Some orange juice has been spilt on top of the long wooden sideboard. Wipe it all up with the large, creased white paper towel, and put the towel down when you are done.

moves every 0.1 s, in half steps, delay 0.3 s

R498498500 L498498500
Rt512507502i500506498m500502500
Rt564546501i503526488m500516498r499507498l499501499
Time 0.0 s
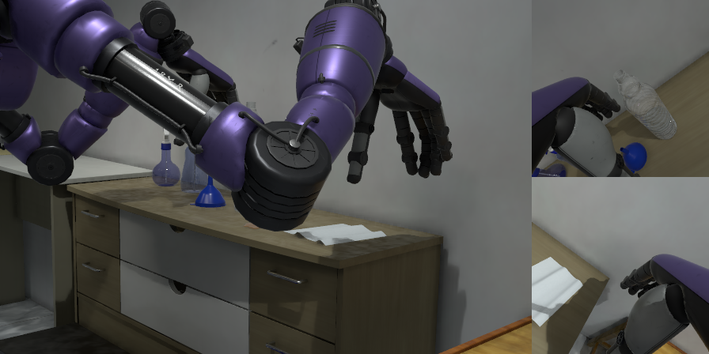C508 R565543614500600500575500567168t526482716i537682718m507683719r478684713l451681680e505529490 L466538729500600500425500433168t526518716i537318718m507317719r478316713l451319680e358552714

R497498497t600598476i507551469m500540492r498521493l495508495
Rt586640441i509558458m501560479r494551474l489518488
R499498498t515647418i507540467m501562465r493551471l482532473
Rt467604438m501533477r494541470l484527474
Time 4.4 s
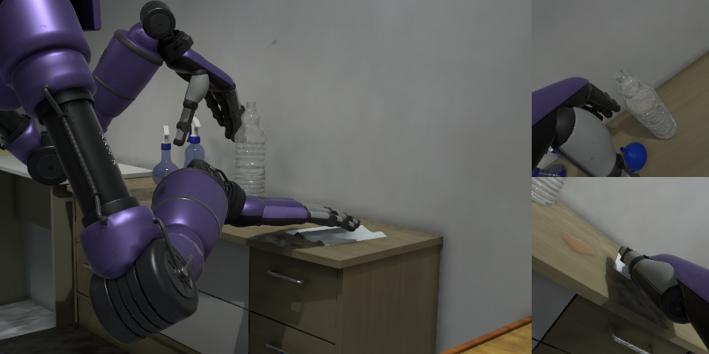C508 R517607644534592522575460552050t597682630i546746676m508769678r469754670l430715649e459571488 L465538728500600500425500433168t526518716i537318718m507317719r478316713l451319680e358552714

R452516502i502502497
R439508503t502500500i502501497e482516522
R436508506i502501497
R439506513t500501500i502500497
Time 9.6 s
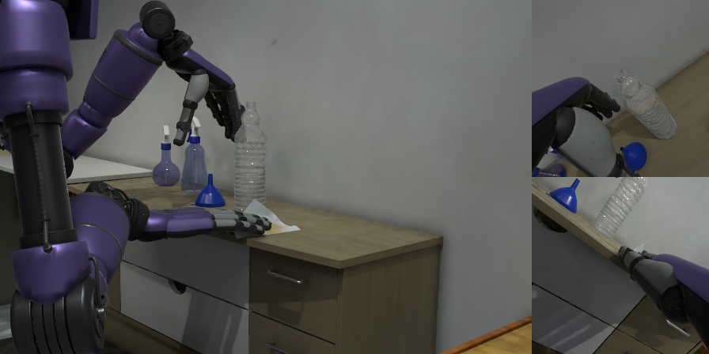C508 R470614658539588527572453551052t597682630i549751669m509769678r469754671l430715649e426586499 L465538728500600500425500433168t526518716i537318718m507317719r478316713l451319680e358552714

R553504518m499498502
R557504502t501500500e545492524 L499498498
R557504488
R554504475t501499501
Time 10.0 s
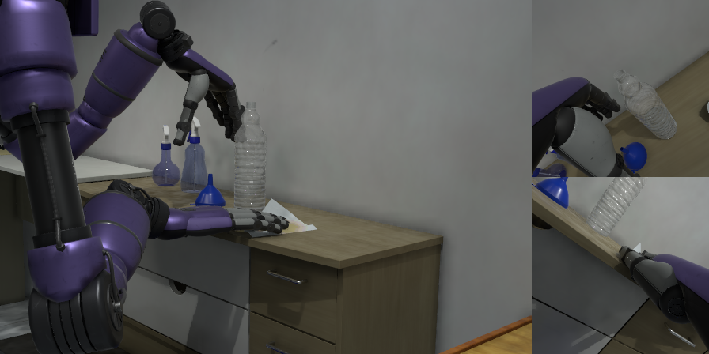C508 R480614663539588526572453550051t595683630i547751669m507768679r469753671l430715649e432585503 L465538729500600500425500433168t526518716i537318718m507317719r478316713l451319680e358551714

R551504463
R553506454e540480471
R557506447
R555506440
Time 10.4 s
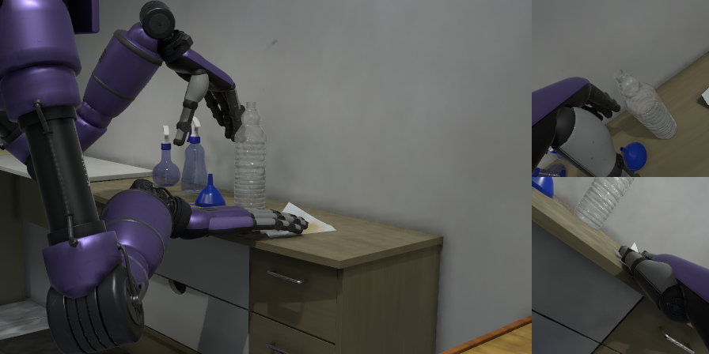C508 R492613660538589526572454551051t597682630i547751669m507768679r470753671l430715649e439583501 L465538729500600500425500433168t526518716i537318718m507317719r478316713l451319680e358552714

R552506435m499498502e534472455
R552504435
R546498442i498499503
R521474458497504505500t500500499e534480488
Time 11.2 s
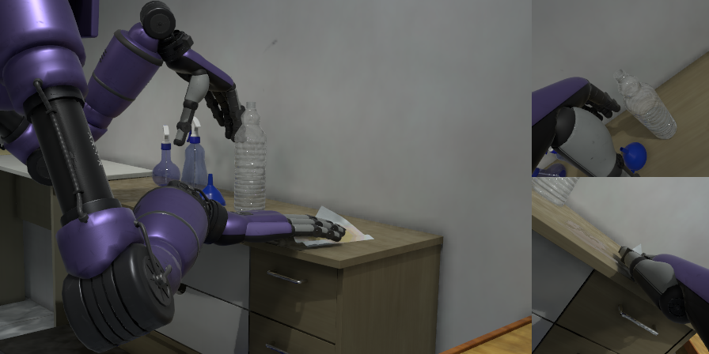C508 R509610638536590526574456551050t597682630i545750672m507767680r470754671l430715649e453570477 L466538729500600500425500433168t526518716i537318718m507317719r478316713l451319680e358552714

R458442454486502513500i501503496
R459450460489500512500i501503496
R465458468489500510500i500502497
R482474483i501503496
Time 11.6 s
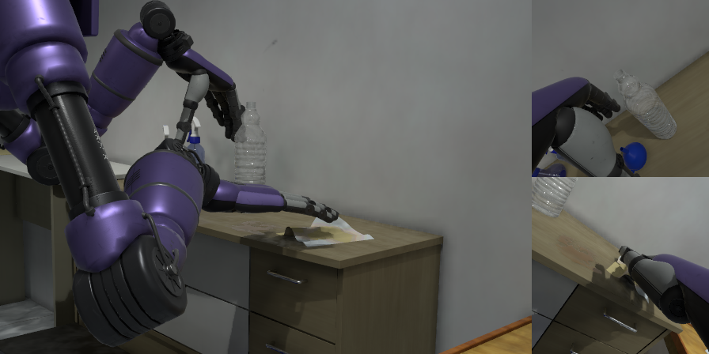C508 R501595630527594520578466553051t597682630i546750672m508768679r470754671l430715649e457567476 L466538728500600500425500433168t526518716i537318718m507317719r478316713l451319680e358551714

R493492494493500502500i501503496
R498500500495500503500i500502497
Ri500503496
Ri500503496
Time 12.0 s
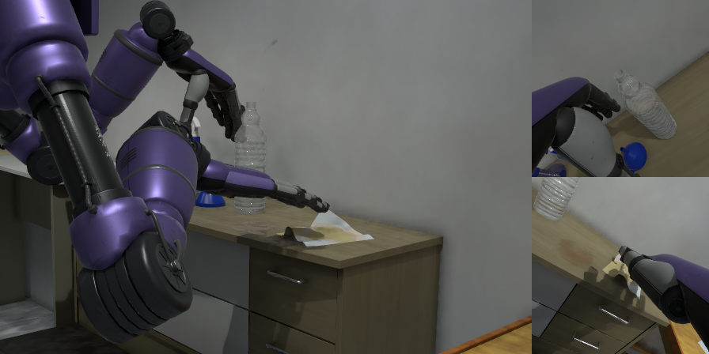C508 R495588624522596516579472554051t597682630i547750672m508769678r470754671l430715649e458566475 L465538729500600500425500433168t526518716i537318718m507317719r478316713l451319680e358551714

R498502500500500498500e509502515
R493530504503504495500
R489558510504510491500
R485568509507510487500e449528507
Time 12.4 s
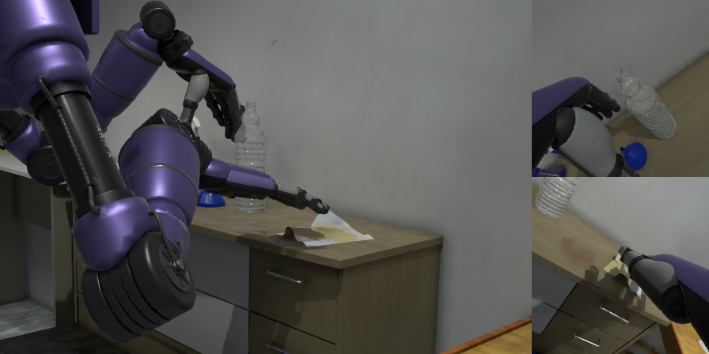C508 R495589624521597515580474554051t597682630i546750672m508769678r470754671l430715649e459566477 L465538729500600500425500433168t526518716i537318718m507317719r478316713l451319680e358552714

R485560509507508487500i500503497
R493554504506504491500
R498550501503500495500i501503495
R504546501503498497500i500501498e497498497
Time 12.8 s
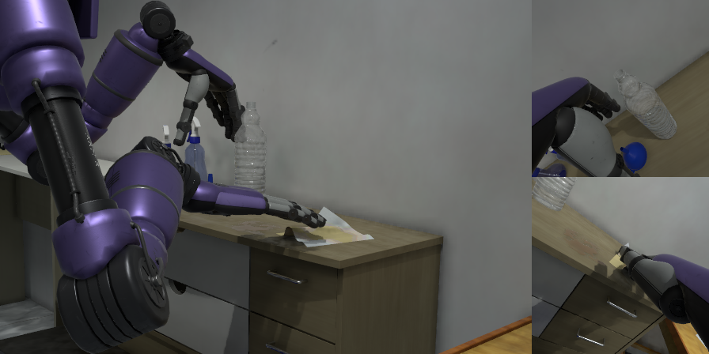C508 R494600626529594517581466548051t597682630i546750672m508769678r470754670l430715649e451570477 L466538729500600500425500433168t526518716i537318718m507317719r478316713l451319680e358552714

R501540502503500497500i500499501
R490522508505500497500
R474508512
R464504513m500498503r500499501e496518532
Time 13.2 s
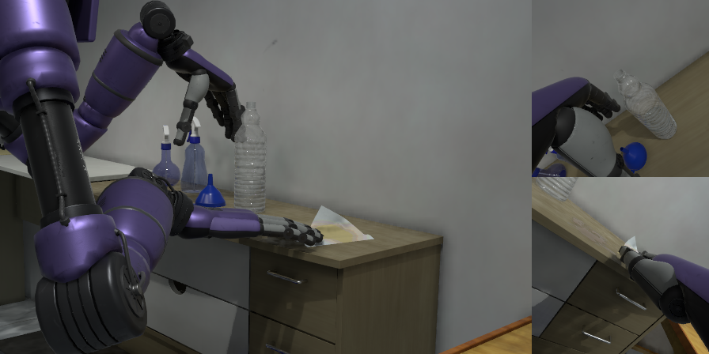C508 R494611627534592519580461546053t597682630i547753667m508769678r470754670l430715649e444572474 L466538729500600500425500433168t526518716i537318718m507317719r478316713l451319680e358552714

R457502514i500498501m500498503
R448502516m500497503r499499501
R442502516497498503500m501497503
R438504517i501499501
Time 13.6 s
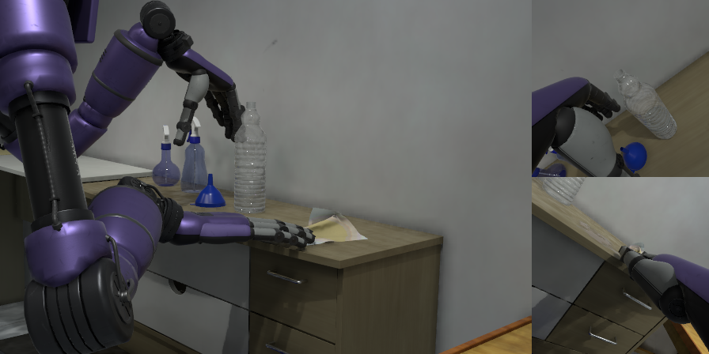C508 R489612630536591521579458544053t597682630i546752669m507770677r469754670l430715649e440574476 L465538729500600500425500433168t526518716i537318718m507317719r478316713l451319680e358552714

R439504519m501497503e479520540
R441506520r501500500
R446506523m502497503
R456506528i500500501
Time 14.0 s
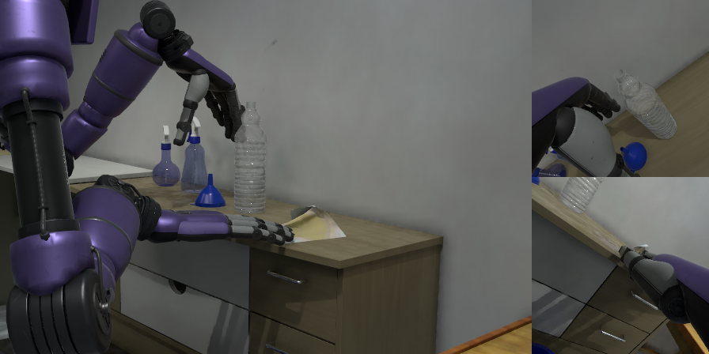C508 R477612634536591521579458544052t597682630i547751669m507769677r468754670l430715649e432578480 L466538729500600500425500433168t526518716i537318718m507317719r478316713l451319680e359552714

R464506528e493518550
R471504526
R474504522m502497504
R478504521
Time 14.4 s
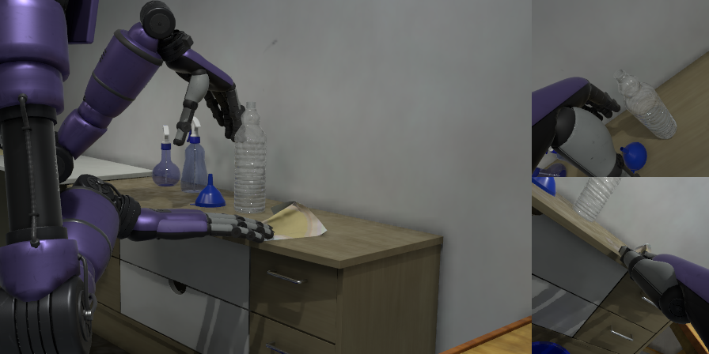C508 R467612640537591521579458544052t597682630i547751669m507769677r469754670l430715649e425582487 L465538729500600500425500433168t526518716i537318718m507317719r478316713l451319680e358551714

R480506522m501496505
R480506522i501498502
R478504521e507508539
R476504521
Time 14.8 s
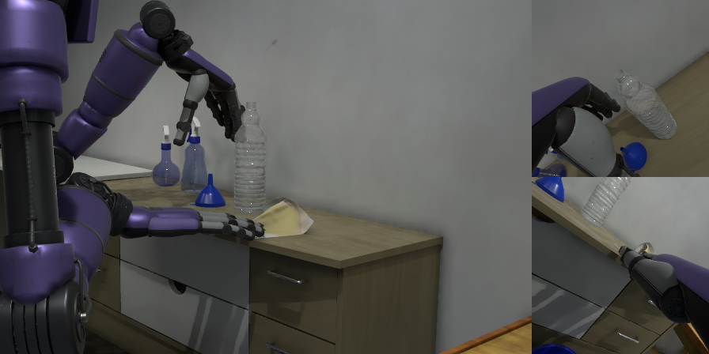C508 R462612645537591521579458544053t597682630i547752669m508769677r469754670l430715649e421585493 L465538729500600500425500433168t526518716i537318718m507317719r478316713l451319680e358552714

R476504521m502496505
R476502523
R478502523m502495505
R478504523
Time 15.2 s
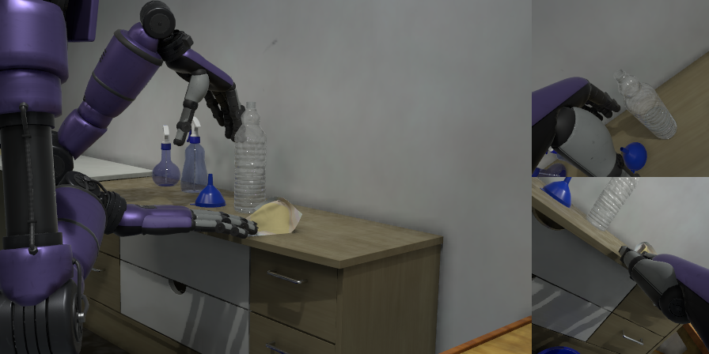C508 R458612650537591521579457544052t597682630i547751669m507769678r469754670l430715649e419587498 L466538729500600500425500433168t526518716i537318718m507317719r478316713l451319680e358551714

R476502523
R474502522e502506540
R476504523
R478504521m502497504
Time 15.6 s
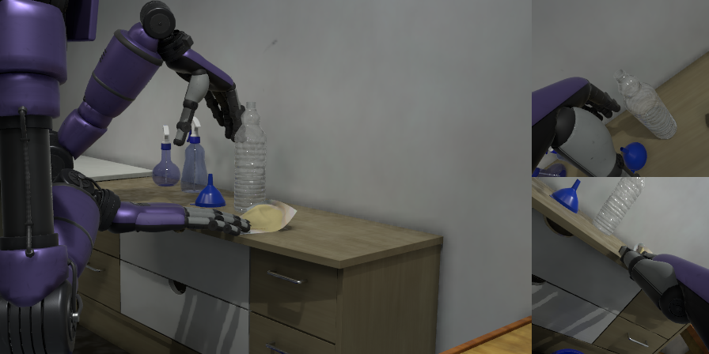C508 R454612655537591521579458544051t597682630i547751670m507768678r469754670l430715649e415588504 L465538729500600500425500433168t526518716i537318718m507317719r478316713l451319680e358552714

R478502521i500501500
R484502523
R492504525
R502504523i500499500
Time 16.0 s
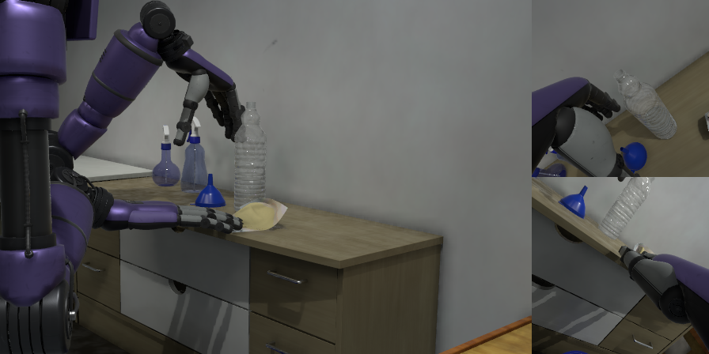C508 R449612660537591521579458544051t597682630i547750670m507768678r469754670l430715649e412589510 L465538729500600500425500433168t526518716i537318718m507317719r478316713l451319680e358551714

R513506520
R523506514i500500498e530500526
R527504509
R527504501
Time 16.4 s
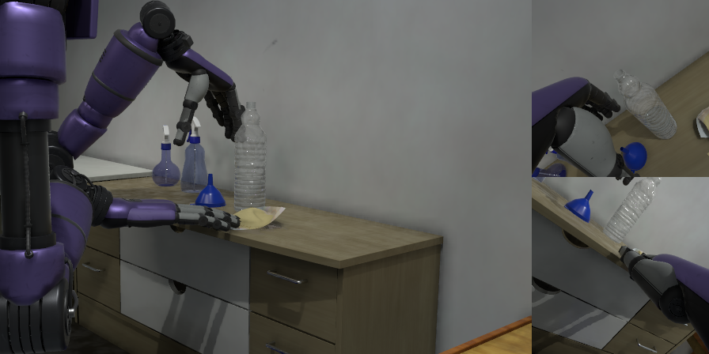C508 R448612665537591520579458544051t597682630i547751670m508768679r469754670l430715649e410590515 L465538729500600500425500433168t526518716i537318718m507317719r478316713l451319680e358551714

R524502494i500500501
R522502487m499497504
R523502483m498497503
R520502480m497497503
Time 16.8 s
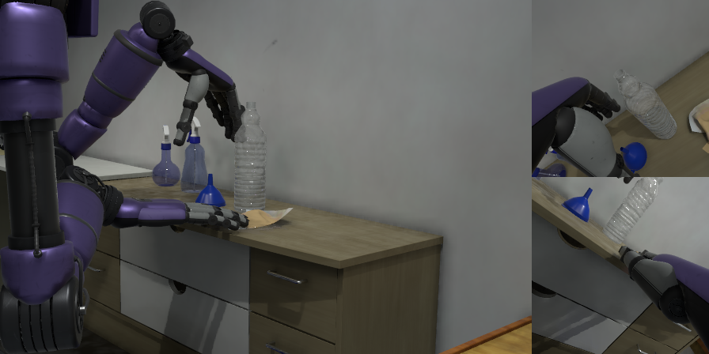C508 R454612667537591521578458545052t597682630i547751668m510768679r469754670l430715649e414590517 L465538729500600500425500433168t526518716i537318718m507317719r478316713l451319680e358552714

R518502478m496497503
R520502478e522498495
R522502477m496497503
R522504477
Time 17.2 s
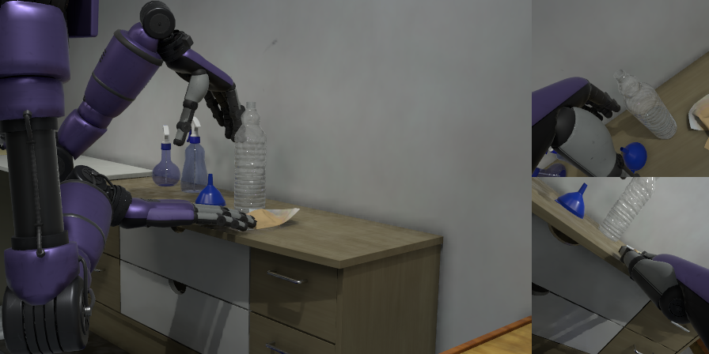C508 R458611664536591521578458546052t597682630i547751669m510768678r469754670l430715649e417589513 L465538729500600500425500433168t526518716i537318718m507317719r478316713l451319680e358552714

R519504476
R519504476m497497504
R521502476
R521502476e521496497
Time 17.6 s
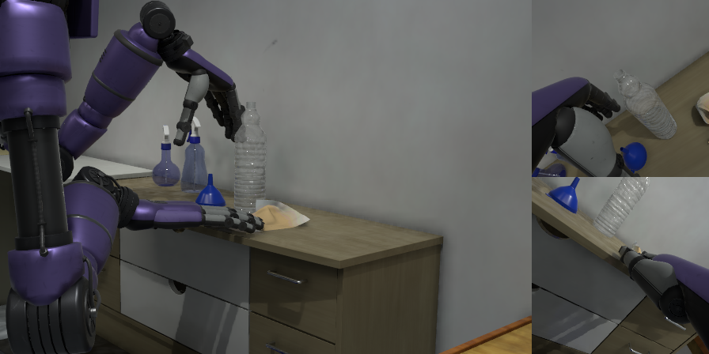C508 R462611659536591521578459546052t597682630i547751669m508768678r469754670l430715649e421588509 L465538729500600500425500433168t526518716i537318718m507317719r478316713l451319680e358552714

R521502476
R522502477
R521504476
R521504476
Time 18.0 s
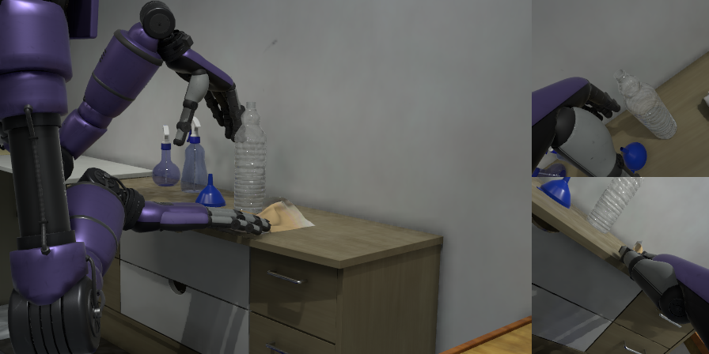C508 R467611655536591521578458546052t597682630i547751669m507769678r469754670l430715649e424587503 L465538729500600500425500433168t526518716i537318718m507317719r478316713l451319680e358552714

R521504476
R518504478m498496504
R518504478e519494497
R519504476
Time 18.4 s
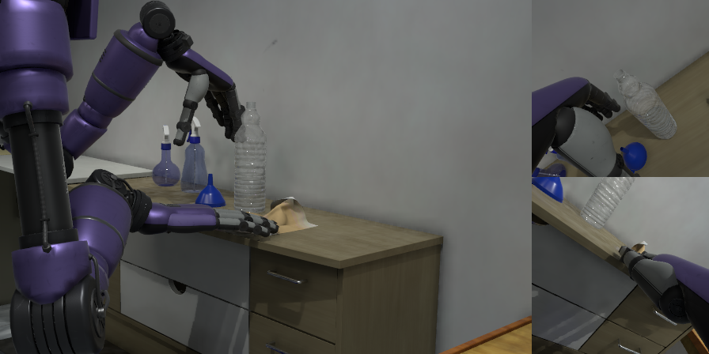C508 R471612650536591521578458546052t597682630i547751669m507769678r469754670l430715649e426585498 L465538729500600500425500433168t526518716i537318718m507317719r478316713l451319680e358552714

R521504476m499496504
R525504475
R530502471
R537502462m498497504e534486482
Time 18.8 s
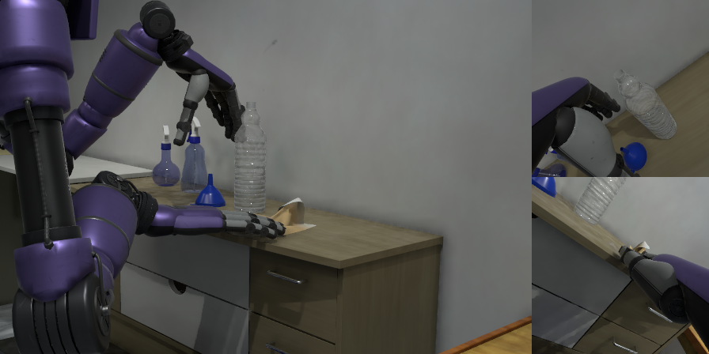C508 R475612646536591521578458547052t597682630i547751669m507768678r469754670l430715649e429583493 L465538729500600500425500433168t526518716i537318718m507317719r478316713l451319680e358551714

R545502454
R547504454
R547504454e538480475
R546504456
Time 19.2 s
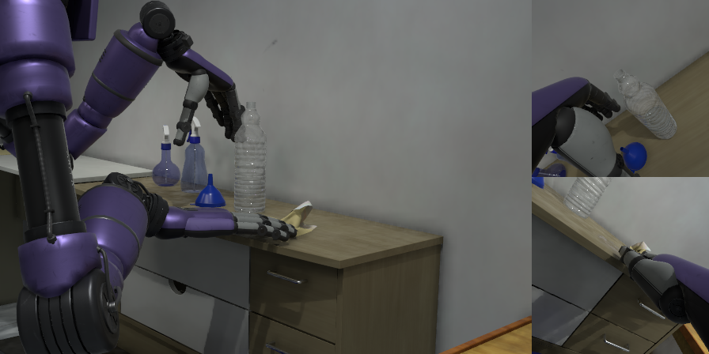C508 R482612640536591521578458547052t597682630i547751669m508768678r469754670l430715649e433580487 L465538729500600500425500433168t526518716i537318718m507317719r478316713l451319680e358552714

R541500459
R524474471496504507500
R507442487493504511500e537500534
R502420499491504512500
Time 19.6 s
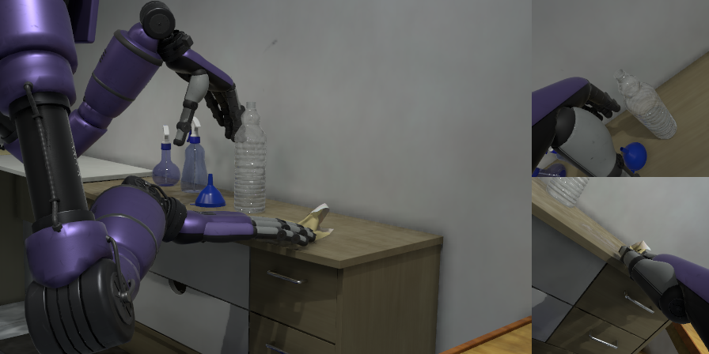C508 R492612631536591521578458547052t597682630i547751669m508769678r469754670l430715649e440574476 L466538729500600500425500433168t526518716i537318718m507317719r478316713l451319680e358552714

R503414503490502514500m501502497
R504422501490502514500m501503497e550512577
R504434499491502510500m501503497
R502460499495500505500m501501499
